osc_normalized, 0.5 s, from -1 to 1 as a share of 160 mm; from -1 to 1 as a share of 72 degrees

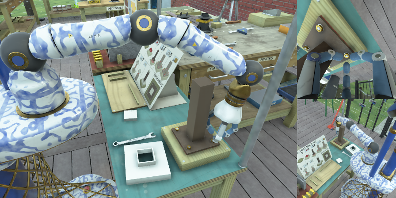R 597 -203 831, -23 4 -97, 31 -94 -11, 21, tips 0 -18 132, 16 9 133, -16 9 133. Base. Camera 223 -611 1349, 25 78 -57, 95 -31 -2

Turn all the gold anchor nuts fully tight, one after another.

[-0.030, -0.011, -0.097, -0.001, 0.002, -0.011, 0.71, 0.000, 0.000, 0.000, 0.000, 0.000, 0.000, 0.000, 0.000, 0.000, 0.000, 0.000, 0.000]
